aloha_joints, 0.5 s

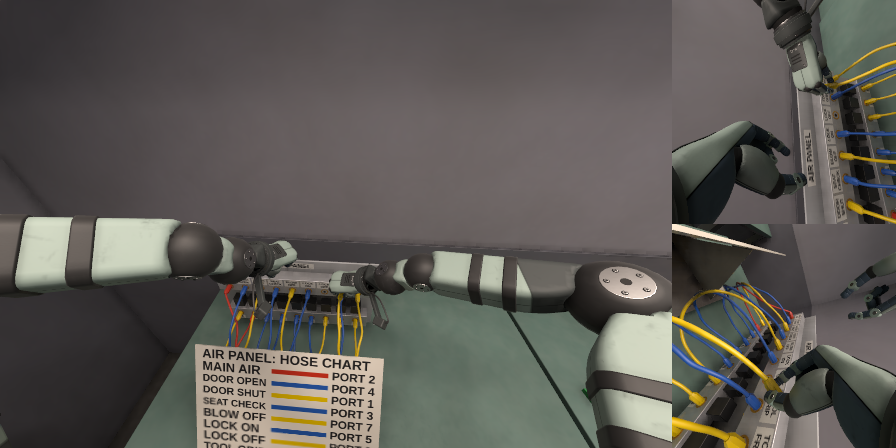R joints 112 22 60 101 19 1 -98, 532 40 1088, 39 7 -92, 9 99 12, 4, tips 14 26 104, 14 47 106, 6 38 53, -9 37 47. L joints 155 36 41 128 43 11 -54, 497 180 1205, 35 32 -88, -77 63 -8, 17, tips 12 -19 105, 13 -60 105, 5 -36 62, -8 -34 55. Torso joints 847. Base. Camera 142 10 1598, 81 9 -58, 11 -99 0
[2.698, 0.635, 0.710, 2.238, 0.751, 0.195, -0.951, 0.21, 0.012, -0.019, 0.105, 0.013, -0.060, 0.105, 0.005, -0.036, 0.062, -0.008, -0.034, 0.055, 1.959, 0.390, 1.045, 1.758, 0.334, 0.013, -1.708, 0.05, 0.014, 0.026, 0.104, 0.014, 0.047, 0.106, 0.006, 0.038, 0.053, -0.009, 0.037, 0.047, 0.847, 0.000, 0.000, 0.000]

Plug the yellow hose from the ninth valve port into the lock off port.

[2.698, 0.635, 0.710, 2.239, 0.751, 0.195, -0.950, 0.22, 0.012, -0.018, 0.105, 0.013, -0.060, 0.105, 0.005, -0.036, 0.063, -0.008, -0.034, 0.054, 1.845, 0.233, 1.059, 1.557, 0.302, -0.097, -1.752, 0.00, 0.015, 0.038, 0.101, 0.015, 0.036, 0.102, 0.006, 0.038, 0.053, -0.009, 0.037, 0.047, 0.847, 0.000, 0.000, 0.000]
